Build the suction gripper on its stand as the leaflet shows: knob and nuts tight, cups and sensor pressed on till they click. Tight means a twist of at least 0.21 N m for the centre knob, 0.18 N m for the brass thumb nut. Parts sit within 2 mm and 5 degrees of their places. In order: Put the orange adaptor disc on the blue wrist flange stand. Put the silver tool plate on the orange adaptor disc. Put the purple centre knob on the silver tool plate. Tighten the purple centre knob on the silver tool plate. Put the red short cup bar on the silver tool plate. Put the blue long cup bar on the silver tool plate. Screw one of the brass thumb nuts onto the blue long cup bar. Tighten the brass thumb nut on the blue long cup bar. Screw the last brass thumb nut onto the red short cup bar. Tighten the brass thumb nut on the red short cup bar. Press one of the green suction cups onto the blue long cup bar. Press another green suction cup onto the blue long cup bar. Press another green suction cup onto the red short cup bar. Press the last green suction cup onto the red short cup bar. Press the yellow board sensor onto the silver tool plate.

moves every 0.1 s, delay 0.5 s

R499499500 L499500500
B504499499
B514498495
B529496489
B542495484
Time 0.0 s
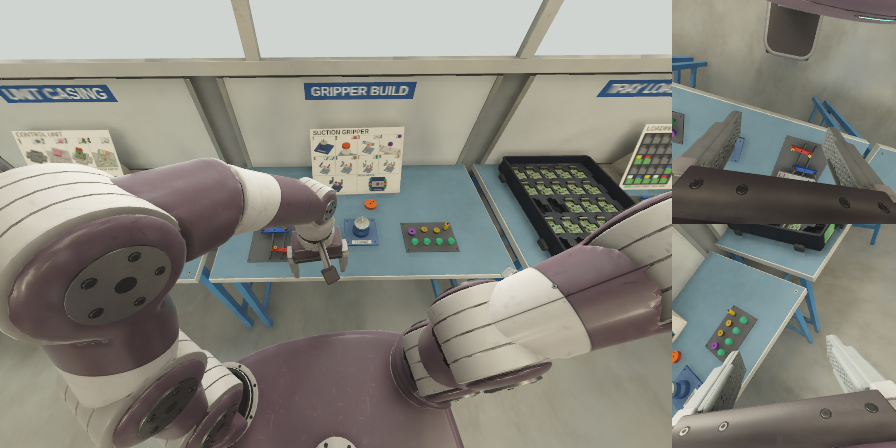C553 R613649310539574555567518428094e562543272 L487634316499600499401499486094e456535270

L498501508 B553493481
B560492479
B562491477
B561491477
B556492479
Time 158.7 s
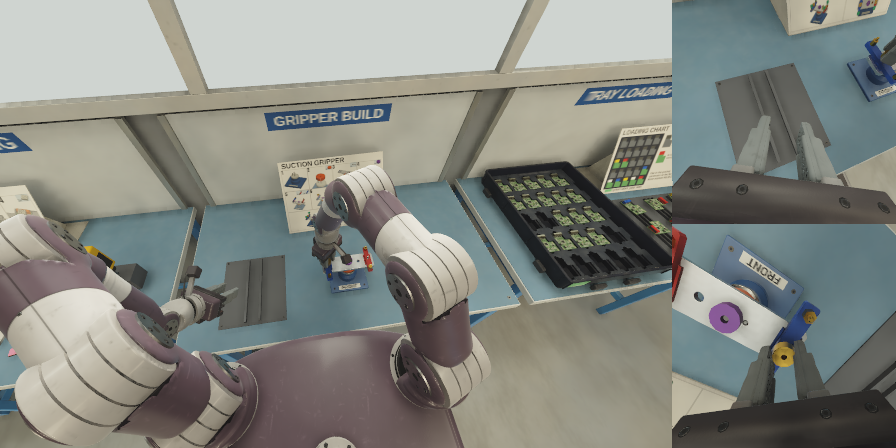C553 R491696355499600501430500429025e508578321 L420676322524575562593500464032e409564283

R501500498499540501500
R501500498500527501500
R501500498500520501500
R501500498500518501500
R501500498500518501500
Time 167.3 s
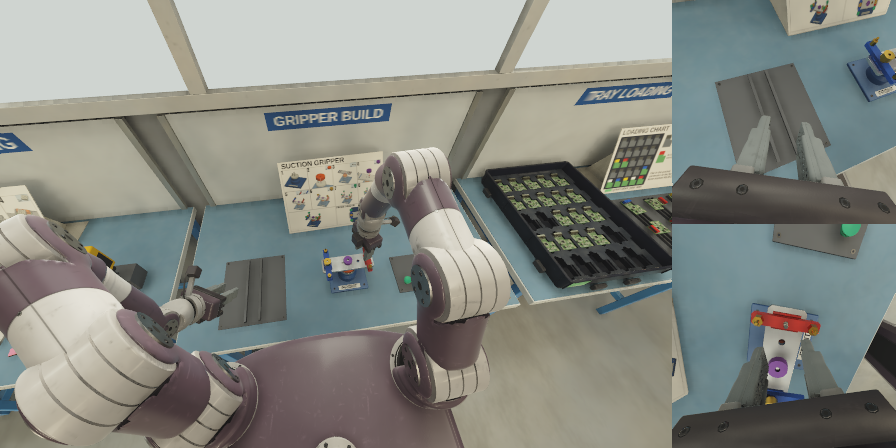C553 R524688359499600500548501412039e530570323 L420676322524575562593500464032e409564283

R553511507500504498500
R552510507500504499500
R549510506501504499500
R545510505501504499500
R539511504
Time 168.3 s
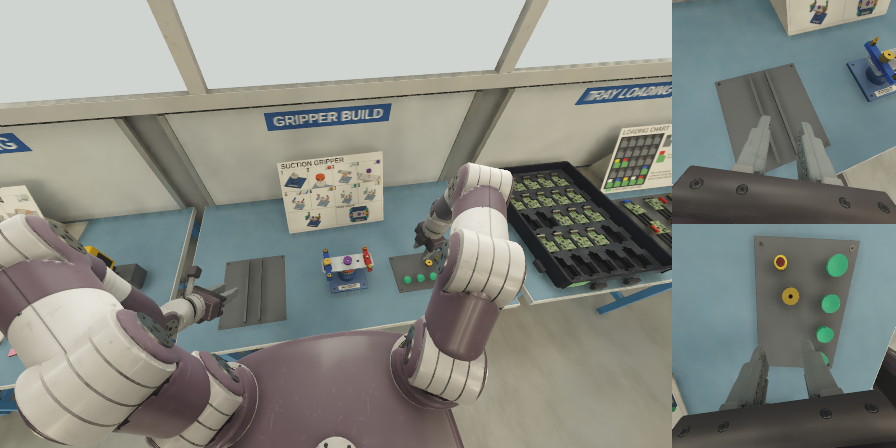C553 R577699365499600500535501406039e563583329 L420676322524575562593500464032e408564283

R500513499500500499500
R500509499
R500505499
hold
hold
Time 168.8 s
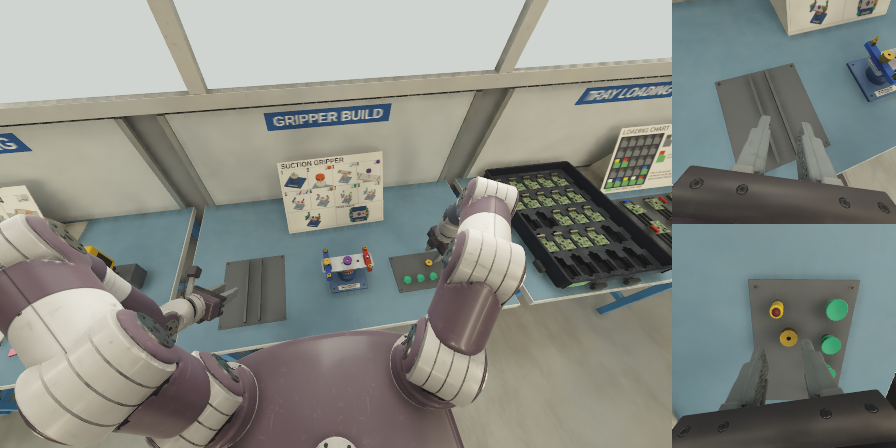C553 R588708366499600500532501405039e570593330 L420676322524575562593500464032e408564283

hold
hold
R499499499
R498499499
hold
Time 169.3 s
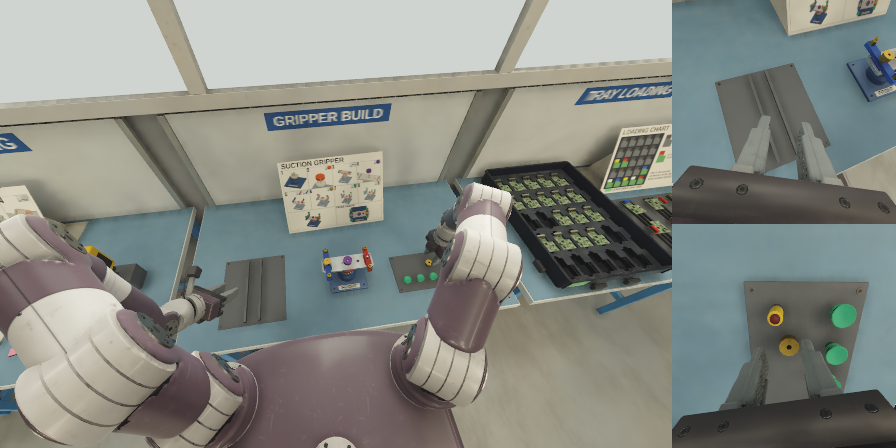C553 R588713366500600500533500405039e570597331 L420676322524575562593500464032e408564283

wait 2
R500504496500501500500
R500509494
R500512494500501500500
R500512496500501500500
R500510498
R500508499
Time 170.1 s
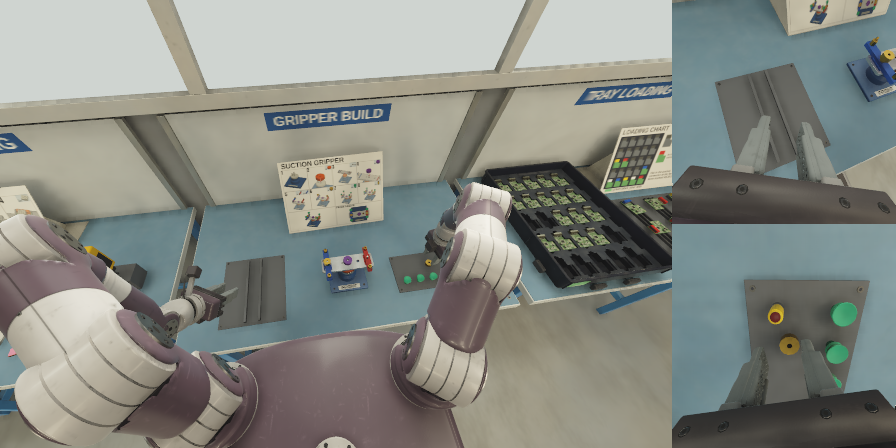C553 R588713366500600500533500405039e570597331 L420676322524575562593500464032e408564283

hold
hold
hold
R499499499500500500461
hold
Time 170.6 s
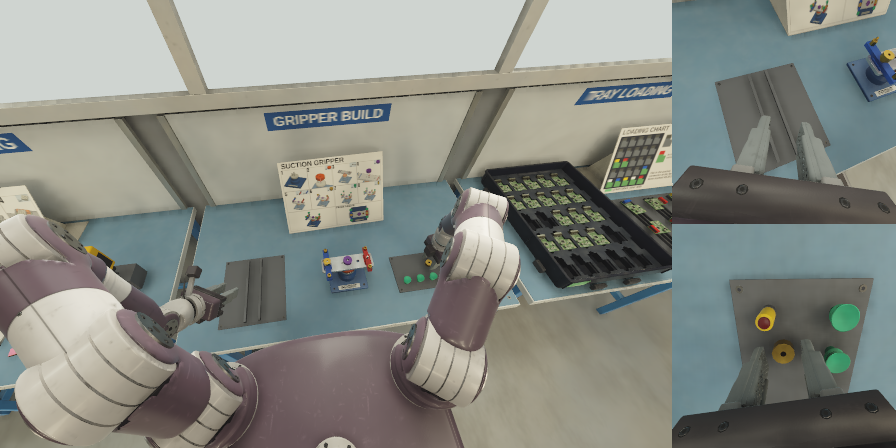C553 R588719364500600500531500405039e571602331 L420676322524575562593500464032e408564283

hold
hold
hold
hold
R500489499
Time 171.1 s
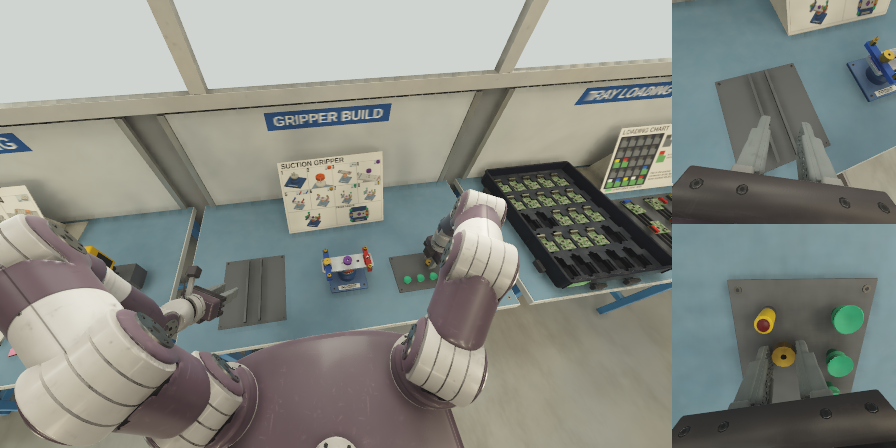C553 R588720365500600500531500405024e571603332 L420676322524575562593500464032e408564283

R498479499
R490470497500497500500
R479467496500493500500
R464468494500489500500
R453473493500486501500
R447476492500484501500
R446478492499483501500
R446479492499483501500
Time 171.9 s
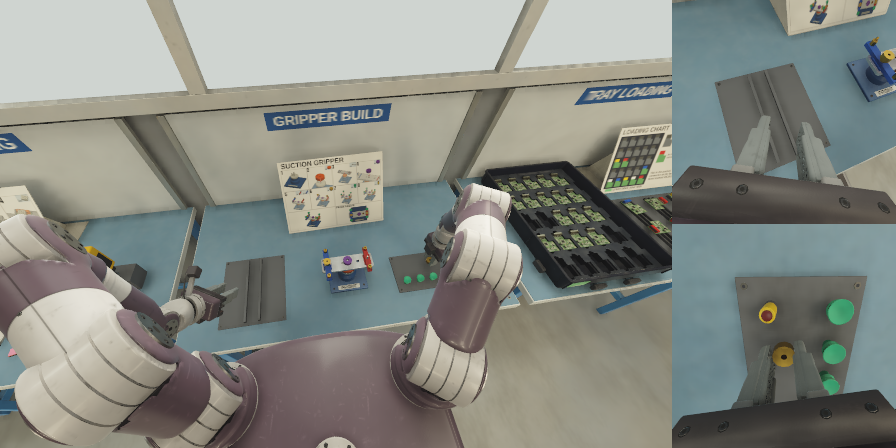C553 R586713364500600500532500405024e569596330 L420676322524575562593500464032e408564283

R447479492500483501500
R450480492500484501500
R454482493500485501500
R458484494500487501500
R462486494500488501500
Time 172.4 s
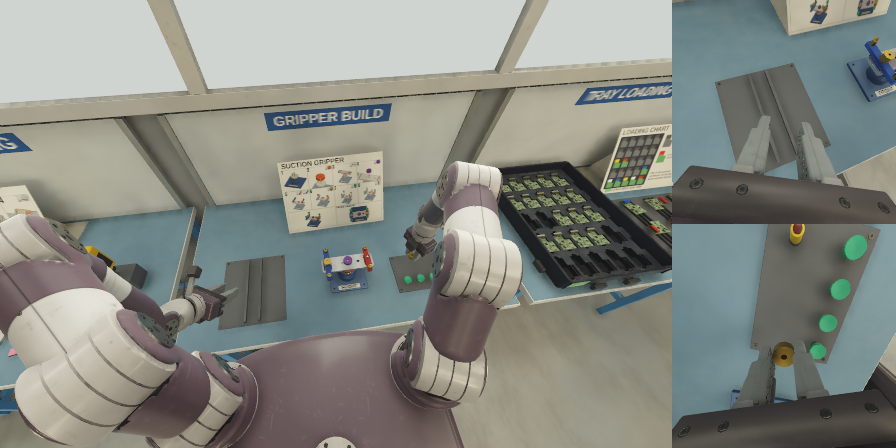C553 R564699362501600501555500416024e554580328 L420676322524575562593500464032e408564283

R467488495500490501500
R471491495499491501500
R477496497499493501500
R483502498500495500500
R491507498500497500500
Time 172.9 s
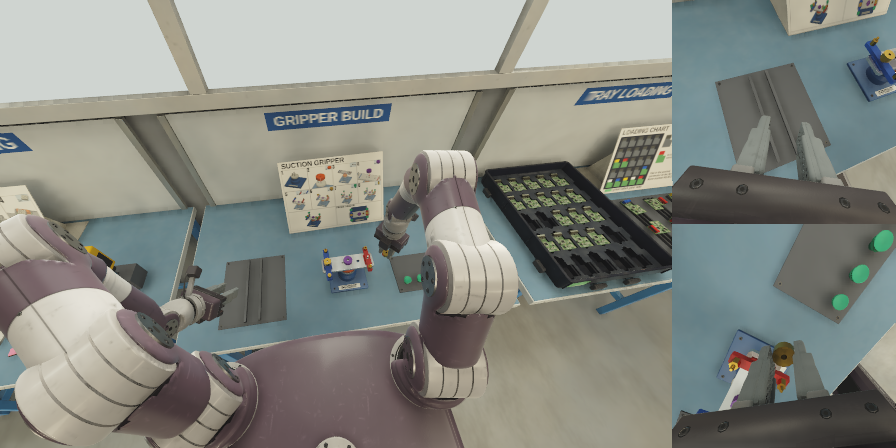C553 R539690359500600501575500434024e539571324 L420676322524575562593500464032e409564283

R498507499
R501505499
hold
hold
hold
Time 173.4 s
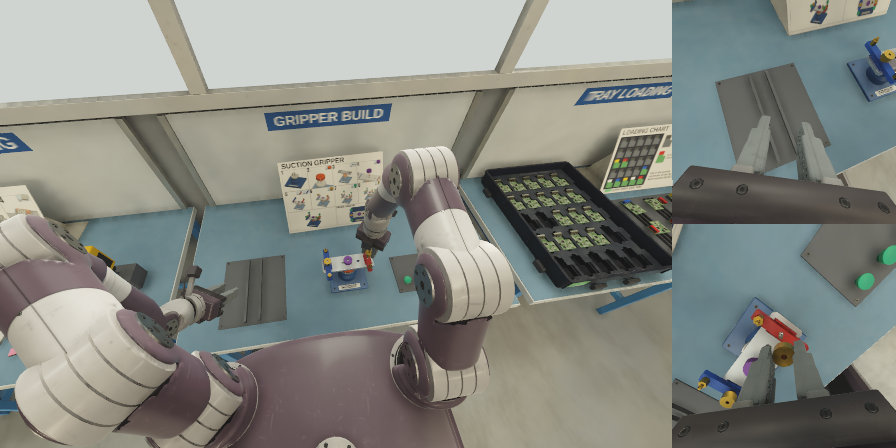C553 R525687358500600501584500446024e530569322 L420676322524575562593500464032e409564283

hold
hold
hold
hold
R502499500
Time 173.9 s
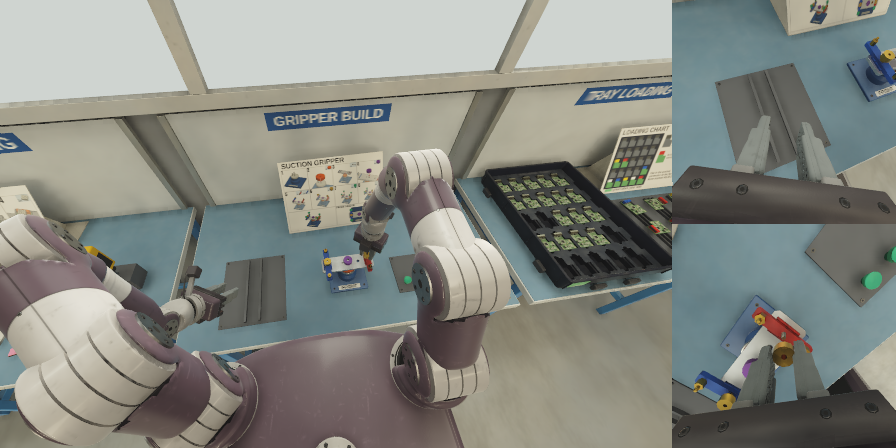C553 R525689358500600500585500447024e530570323 L420676322524575562593500464032e409564283

R503500501
R503502502
R503502502
R503502502
R503501502
R502502501
R501503500
R501505499
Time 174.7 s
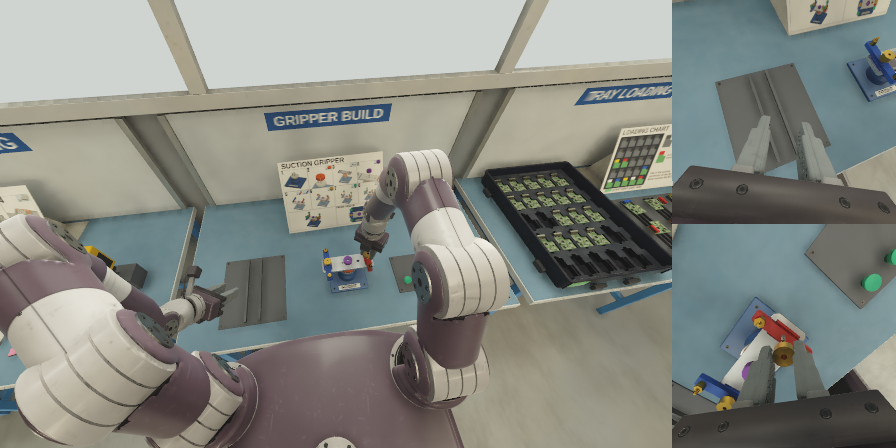C553 R525690359500600500585500447024e530571324 L420676322524575562593500464032e409564283

R500505499
R500505499
R501504499
R501504499
R500504499
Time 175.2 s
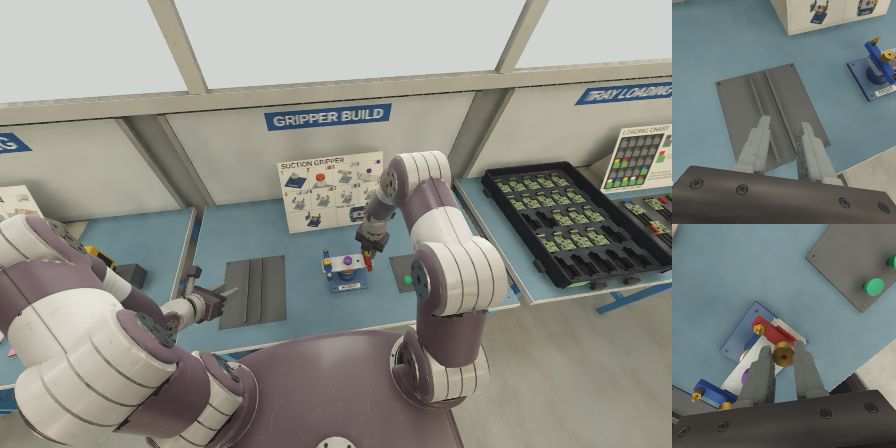C553 R526692360500600500585500447024e530573325 L420676322524575562593500464032e409564283

R501505499
R501499499
hold
hold
hold
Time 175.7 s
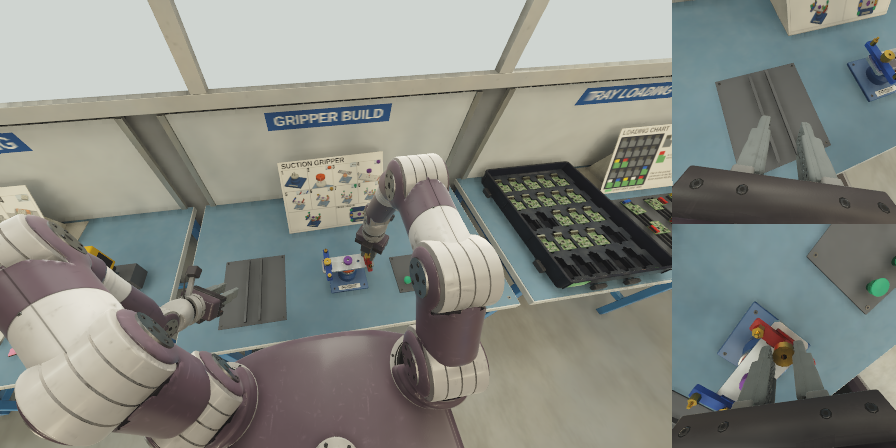C553 R526694360500600500585500447023e530575326 L420676322524575562593500464032e409564283

hold
hold
R501499499500523501500
R501499499500545501500
R501499499500556501500
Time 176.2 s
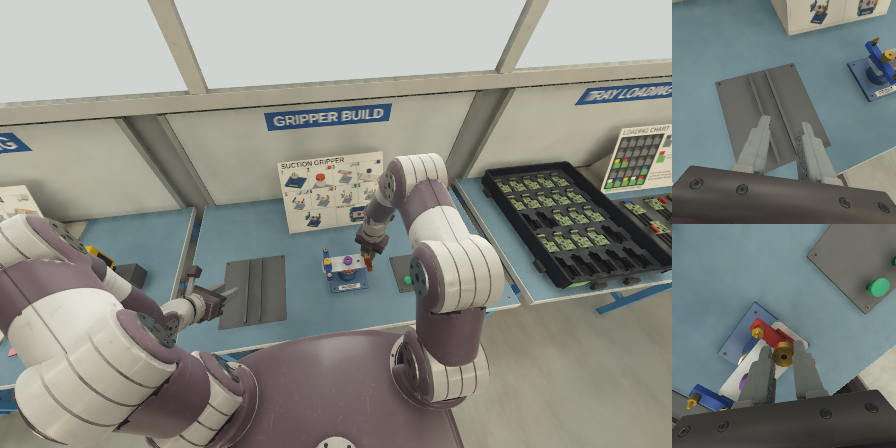C553 R526694359500600500585500447023e530575326 L420676322524575562593500464032e409564283

R501499499500556501500
R501499499500556501500
R501499499500556501500
R501499499499556501500
R501499499499557501500
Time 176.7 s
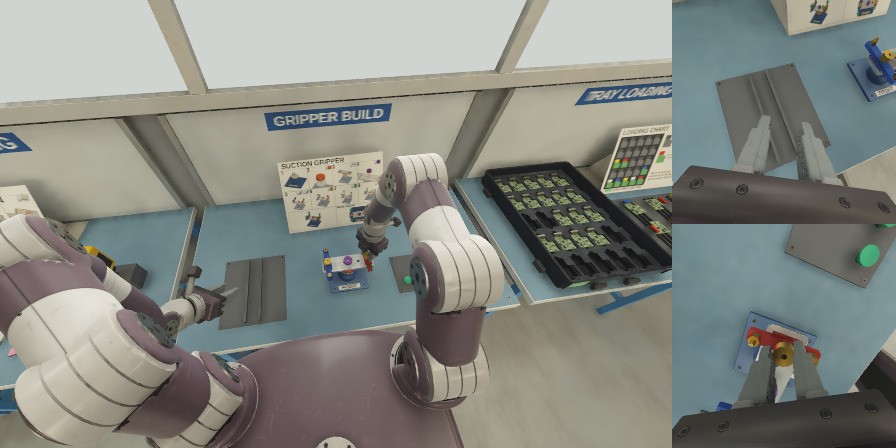C553 R526694359500600501556501417023e531575326 L420676322524575562593500464032e409564283

R501499499500557501500
R501499499500556501500
R501499499500556502500
R501499499500556502500
R501499499499557502500
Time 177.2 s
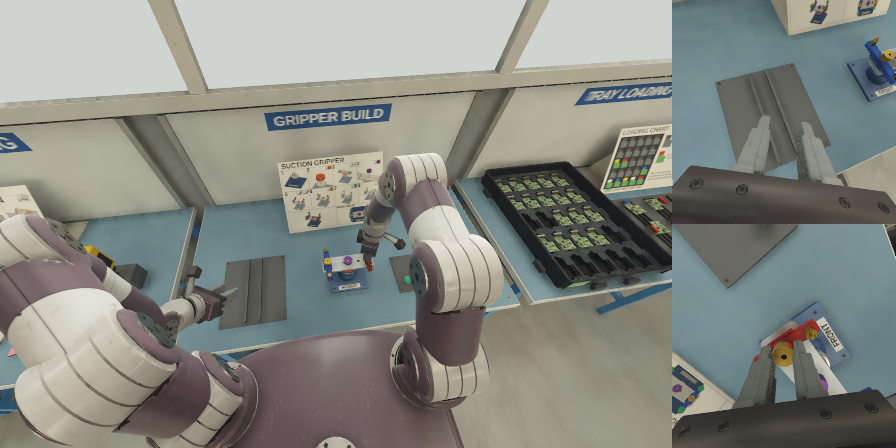C553 R526694360500600501459501409023e530575327 L420676322524575562593500464032e409564283

R501499499499557502500
R501499499500556502500
R501499499500556501500
R501499499500556501500
R501499499500556501500
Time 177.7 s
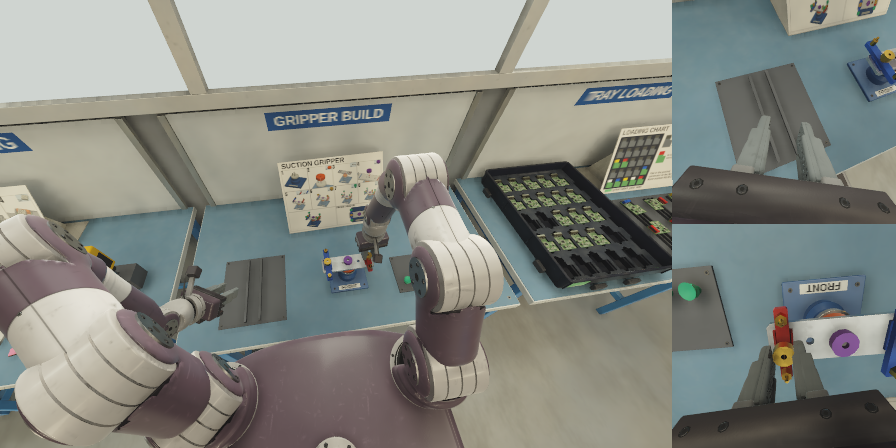C553 R526694360500600501401500487023e530575327 L420676322524575562593500464032e409564283

R501499499500556502500
R501499499500557502500
R501498499500557501500
R501498499500556501500
R501498499500556501500
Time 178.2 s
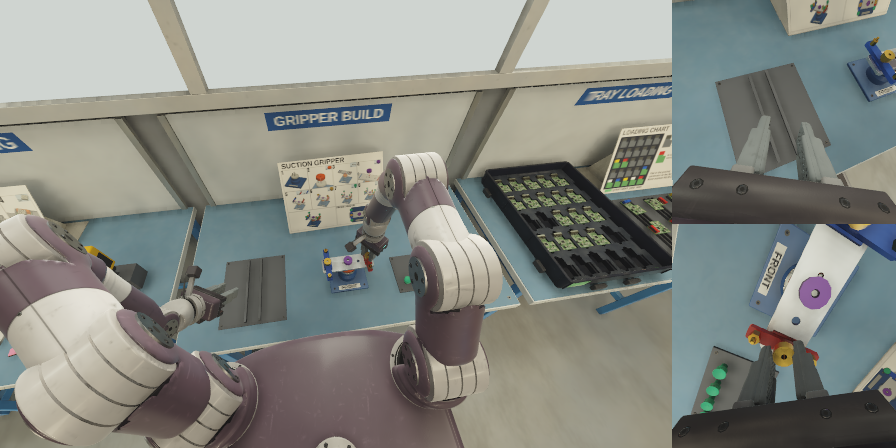C553 R526694359500600501437500577023e530575327 L420676322524575562593500464032e409564283

R501498499500556501500
R501498499499556501500
R501498499499552501500
R501498499500534501500
hold
